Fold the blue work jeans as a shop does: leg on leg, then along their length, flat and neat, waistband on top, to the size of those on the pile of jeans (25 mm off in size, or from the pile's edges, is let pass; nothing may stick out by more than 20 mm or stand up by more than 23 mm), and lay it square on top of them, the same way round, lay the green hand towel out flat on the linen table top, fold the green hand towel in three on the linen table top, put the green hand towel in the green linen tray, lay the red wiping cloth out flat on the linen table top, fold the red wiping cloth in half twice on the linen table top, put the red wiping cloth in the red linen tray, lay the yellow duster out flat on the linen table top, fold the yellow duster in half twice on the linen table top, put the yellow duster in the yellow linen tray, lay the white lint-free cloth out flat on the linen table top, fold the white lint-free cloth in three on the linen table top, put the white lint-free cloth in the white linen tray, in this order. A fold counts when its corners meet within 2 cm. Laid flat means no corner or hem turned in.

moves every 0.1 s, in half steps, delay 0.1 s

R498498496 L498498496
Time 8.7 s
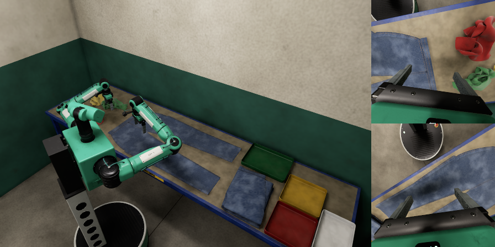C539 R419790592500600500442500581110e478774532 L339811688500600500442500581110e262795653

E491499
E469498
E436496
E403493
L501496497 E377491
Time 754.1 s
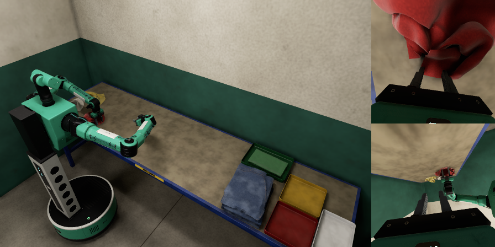C539 R399815649436542564430500429030e412772525 L303867703500600500557500582045e223783741

hold
hold
hold
L497504499499500498495
hold
L496504498500500500500
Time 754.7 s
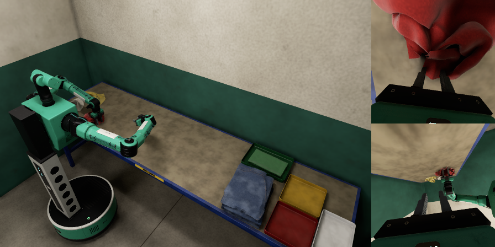C539 R399815649436542564430500429030e412772525 L303867703500600500557500582036e223783741

hold
L497504499500500500495
hold
hold
hold
hold
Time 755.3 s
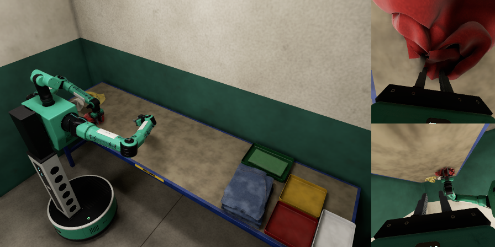C539 R399815649436542564430500429030e412772525 L303867703500600500557500582031e223783741

hold
hold
hold
hold
hold
hold
hold
hold
hold
hold
hold
hold
hold
hold
hold
hold
hold
hold
hold
hold
hold
hold
hold
hold
hold
hold
hold
hold
hold
L497506499
hold
L497504499
hold
hold
hold
L497504499500500500495
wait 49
L496506498500500500494
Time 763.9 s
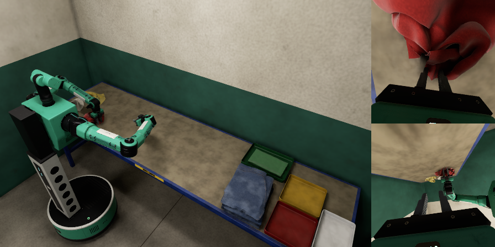C539 R399815649436542564430500429030e412772525 L303867703500600500557500582026e223783741

hold
L497504499
hold
L497504499500500500495
hold
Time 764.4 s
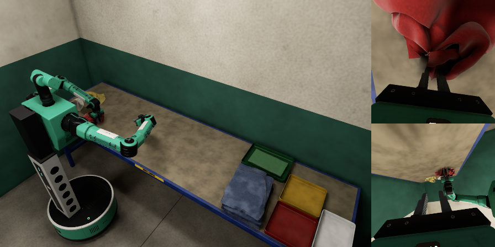C539 R399815649436542564430500429030e412772525 L303867703500600500557500582015e223783741

hold
hold
L497504499500500500495
hold
L496504498500500500497
hold
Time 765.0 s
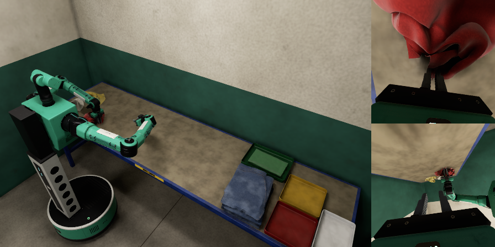C539 R399815649436542564430500429030e412772525 L303867703500600500557500582005e223783741

L496504498500500500495
hold
hold
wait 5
L496484501498500497500
L496462501495500493500
